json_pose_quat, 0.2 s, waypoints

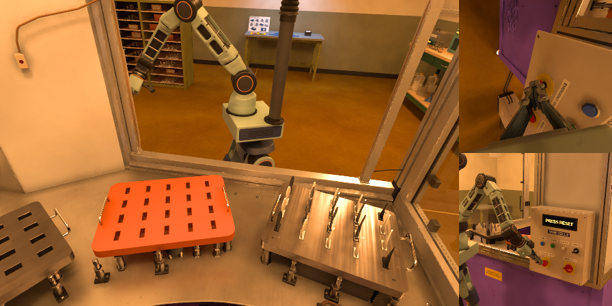R 585 -81 134, 49 51 -71, -14 85 51, 0. Base. Camera 385 1085 637, -23 -81 -54, -97 25 3
{"arm": {"position": [0.585, -0.081, 0.134], "rotation": [0.265, 0.000, 0.925, 0.274], "gripper": 0.000}, "base": [0.000, 0.000, 0.000]}

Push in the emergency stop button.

{"arm": {"position": [0.586, -0.077, 0.133], "rotation": [0.264, -0.003, 0.924, 0.276]}}
